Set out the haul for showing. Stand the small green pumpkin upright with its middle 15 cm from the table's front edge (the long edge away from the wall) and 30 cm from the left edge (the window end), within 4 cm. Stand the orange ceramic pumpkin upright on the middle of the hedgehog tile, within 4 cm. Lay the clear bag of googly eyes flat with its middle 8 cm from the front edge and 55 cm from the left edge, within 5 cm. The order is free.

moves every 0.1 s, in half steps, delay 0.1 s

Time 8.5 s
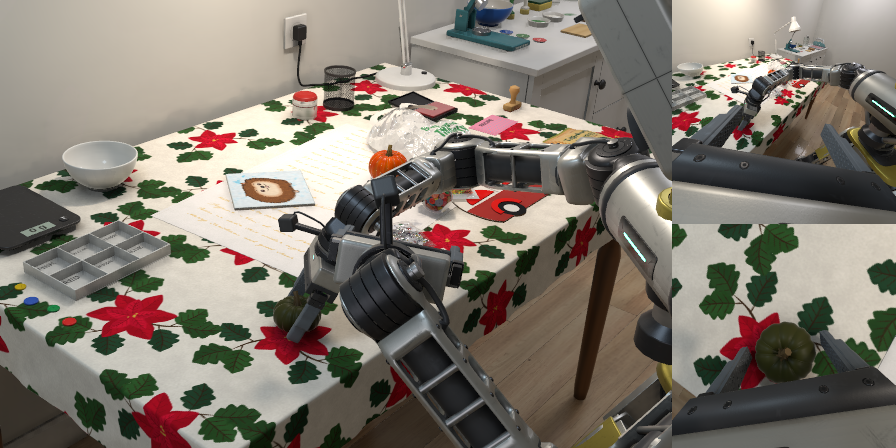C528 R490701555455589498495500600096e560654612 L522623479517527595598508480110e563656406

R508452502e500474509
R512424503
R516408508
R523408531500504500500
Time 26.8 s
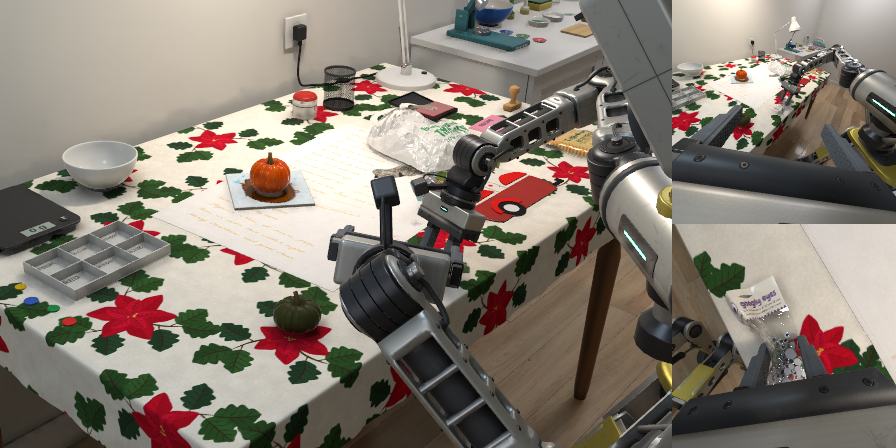C528 R548700594470593479443500582042e628628634 L522623479517527595598508480110e563656406

R501504503500500500540
R500500500500500500536
hold
hold
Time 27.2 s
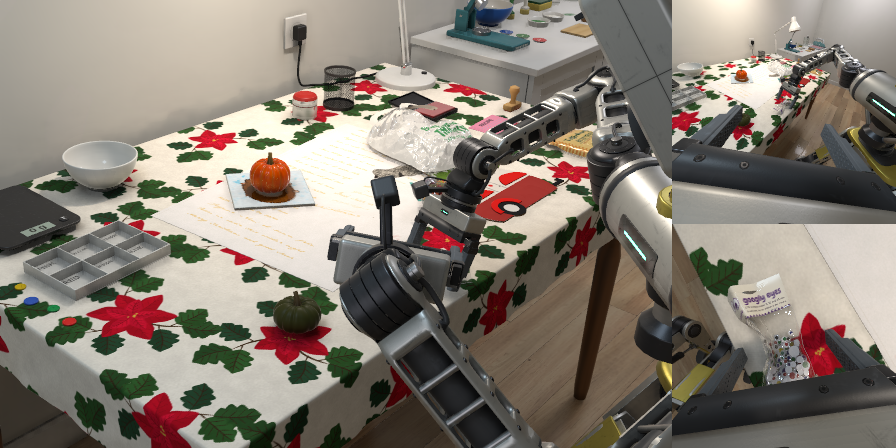C528 R548701594470593479443500582109e628628634 L522623479517527595598508480110e563656406

hold
hold
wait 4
R501478503
R505452504
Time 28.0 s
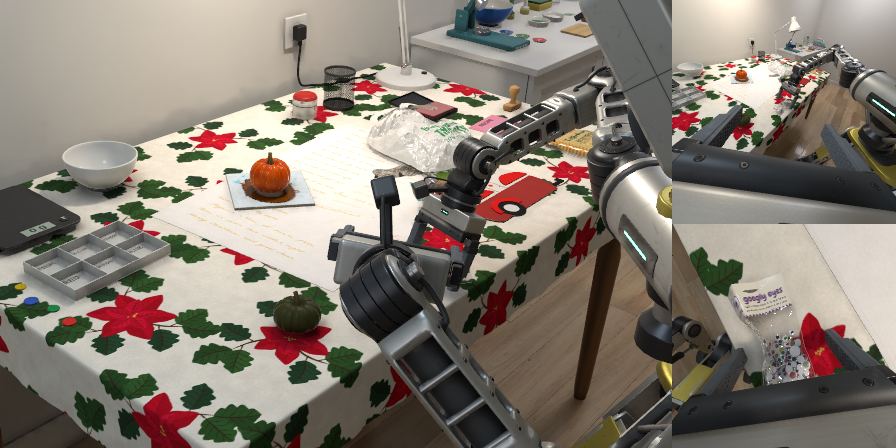C528 R548701594470593479443500582109e628628634 L522623479517527595598508480110e563656406

R509426504
R509406504e533506492
R508400506
R506402505
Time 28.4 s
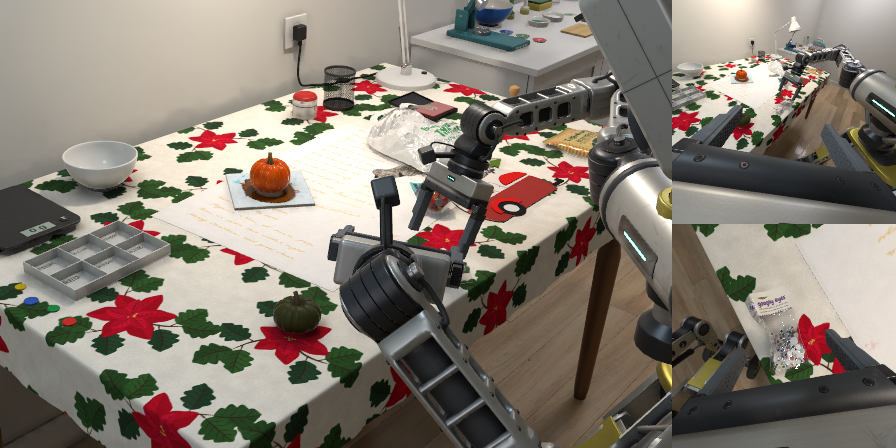C528 R550680596470593479443500582109e635628632 L522623479517527595598508480110e563656406

R503422504
R500448500
R498474499
hold
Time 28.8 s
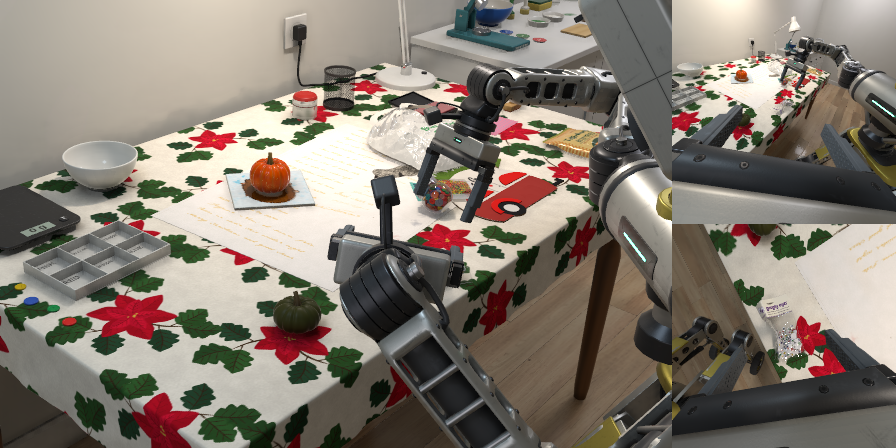C528 R551668596470593479443500582109e634628632 L522623479517527595598508480110e563656406

R500500500
hold
R501504498500500500460
R501518489500500500460
R502538479500500500460
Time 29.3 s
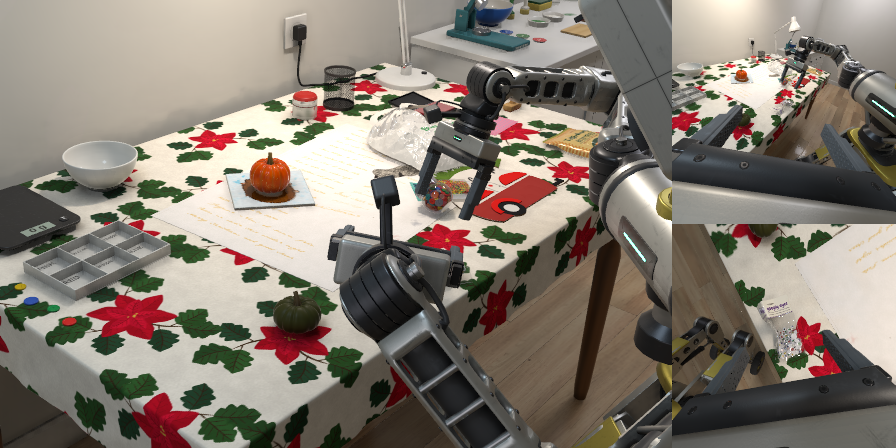C528 R551668595470593479443500582086e634628632 L522623479517527595598508480110e563656406

R501560465500500500460
R502578459500500500460e482502505
R501578470500500500473
R500566487
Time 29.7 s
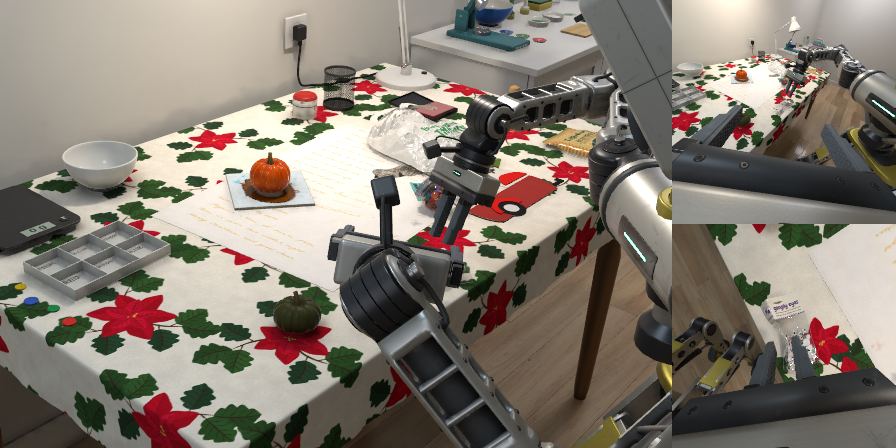C528 R551685588470593479443500582003e631628633 L522623479517527595598508480110e563656406

R498550499
R496534505
R492526512
R490522515
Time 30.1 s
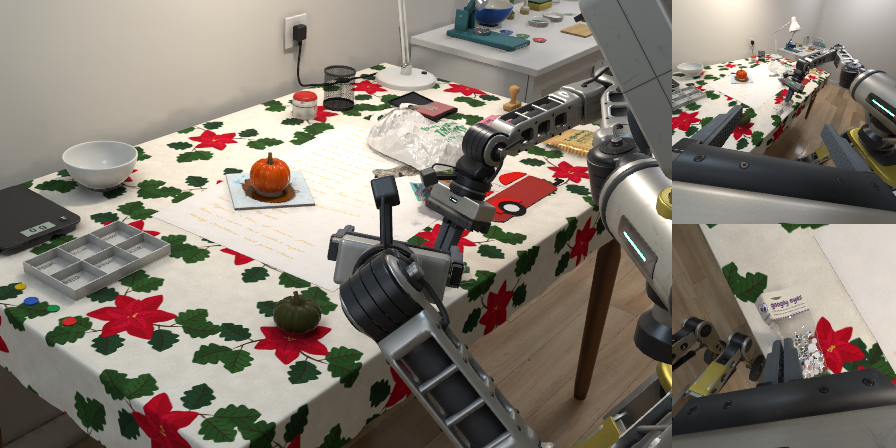C528 R550693588470593479443500582003e629628634 L522623479517527595598508480110e563656406

R489522517
R489522514
R492524512
R495520506
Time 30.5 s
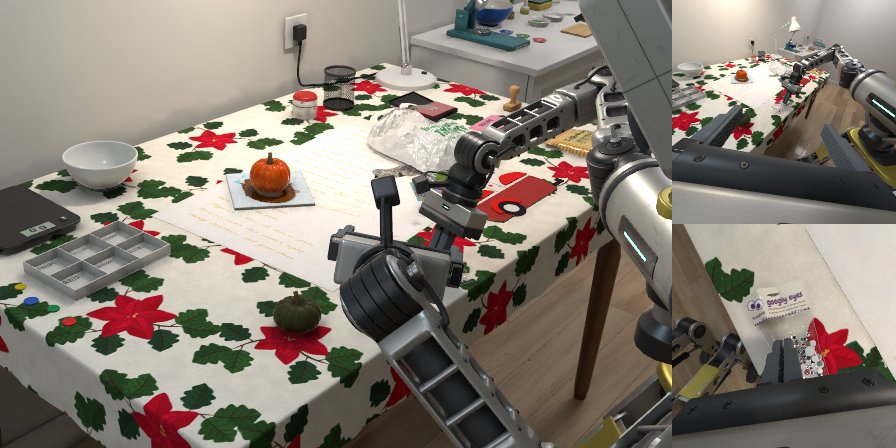C528 R548699591470593479443500582003e626628634 L522623479517527595598508480110e563656406

R498498504
R499468502
R500440500
R500426500500500500540e521504497
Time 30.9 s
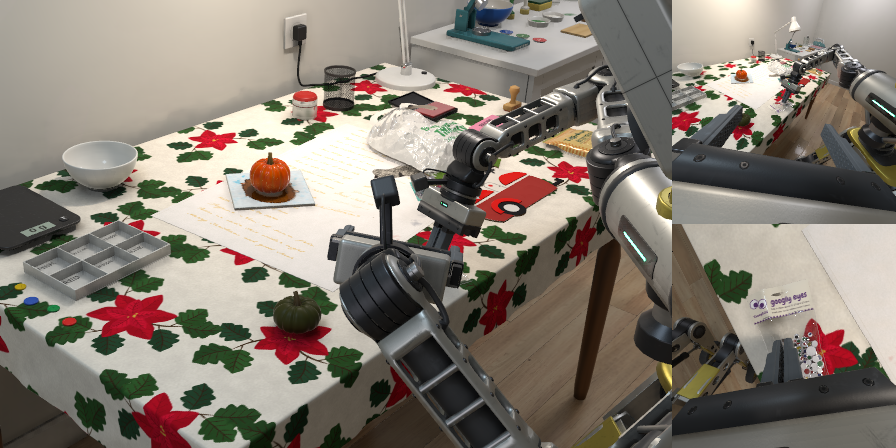C528 R548693592470593479443500582003e628627634 L522623479517527595598508480110e563656406

R500434500500500500540e516508499
R500450500500500500540
R500474500500500500540
R500492500500498500540
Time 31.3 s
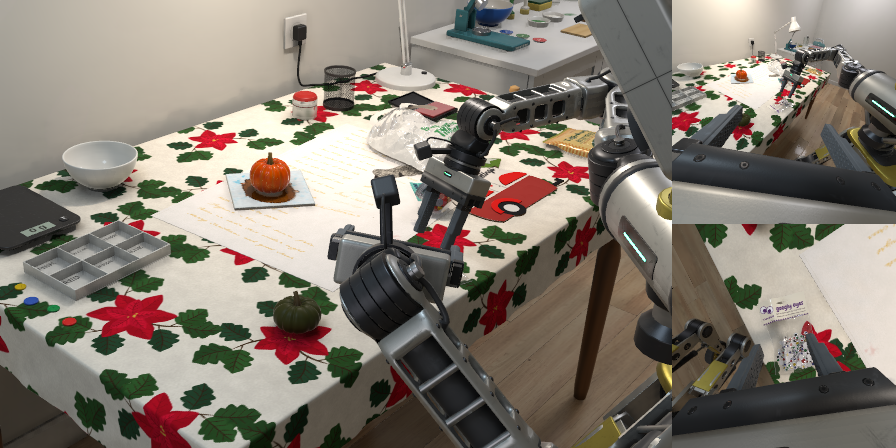C528 R548682592470593479443500582083e630628633 L522623479517527595598508480110e563656406

R500500500500498500526
hold
hold
hold
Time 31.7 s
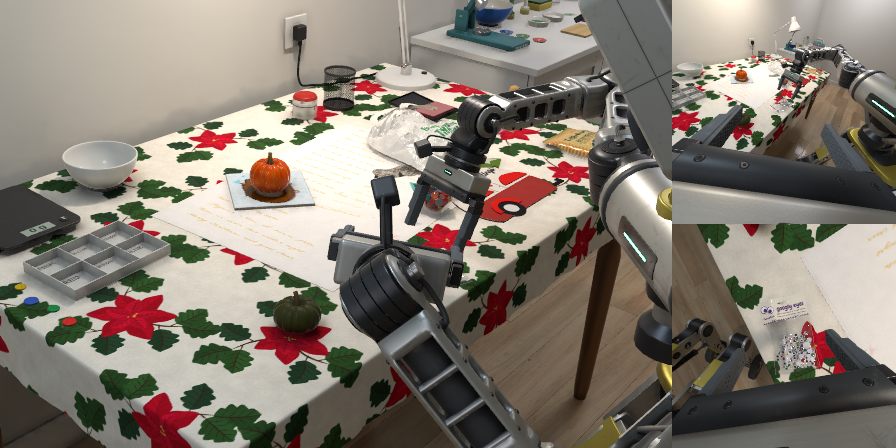C528 R548682592470593479442500582109e630628633 L522623479517527595598508480110e563656406

hold
R504482502
R506462505
R512444508
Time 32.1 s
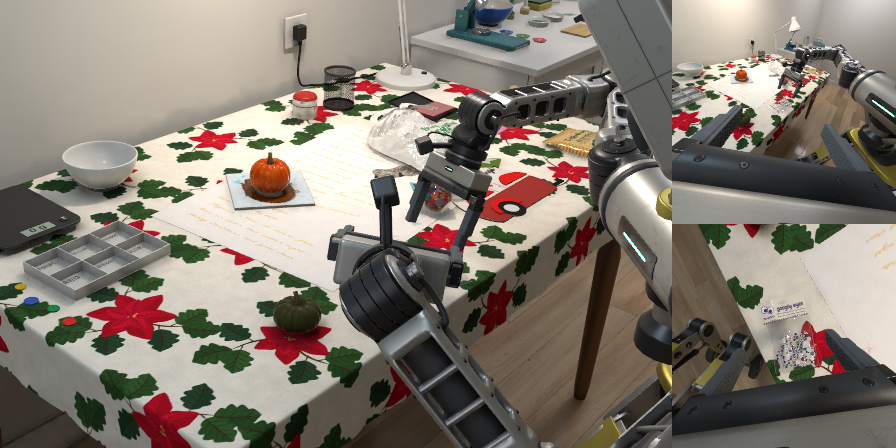C528 R548679592470593479442500582109e630628633 L522623479517527595598508480110e563656406

R514434509
R512442508
R508460506
R505480504
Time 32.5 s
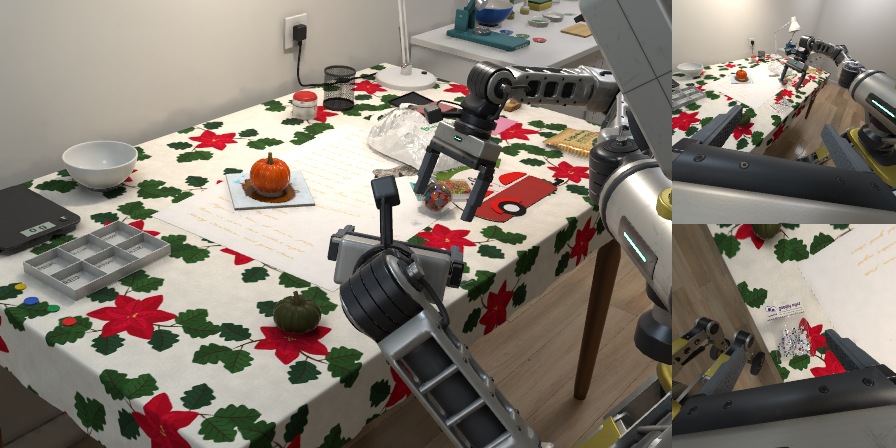C528 R551666594470593479442500582109e633629632 L522623479517527595598508480110e563656406

hold
hold
hold
hold
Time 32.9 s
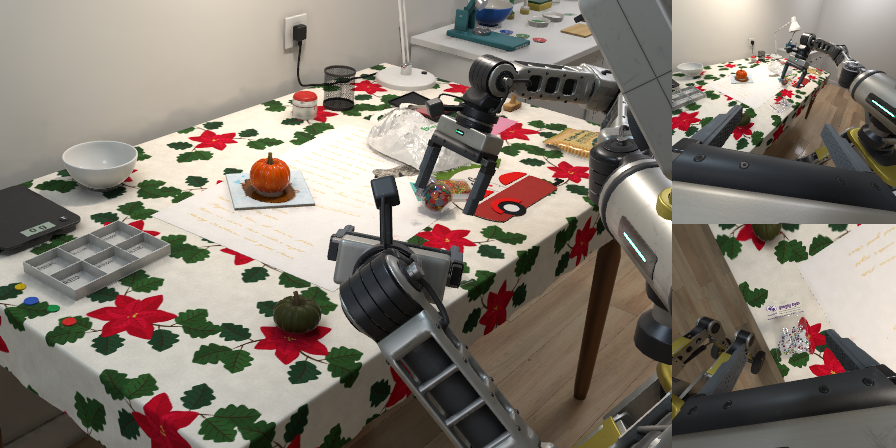C528 R551665595470593479442500582109e633629632 L522623479517527595598508480110e563656406

hold
hold
hold
hold
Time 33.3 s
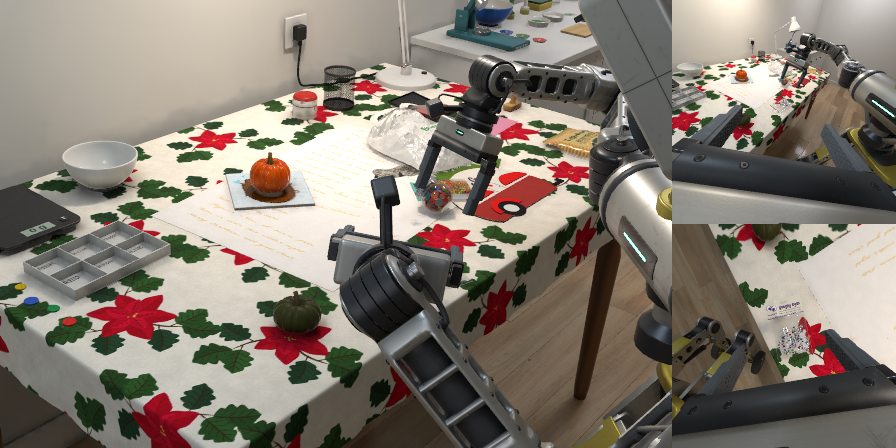C528 R551665595470593479442500582109e633629632 L522623479517527595598508480110e563656406

hold
hold
hold
hold
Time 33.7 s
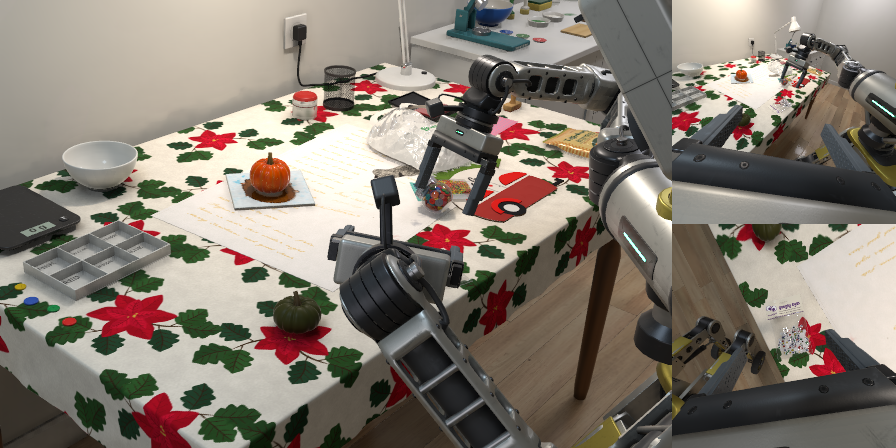C528 R551665595470593479442500582109e633629632 L522623479517527595598508480110e563656406

done
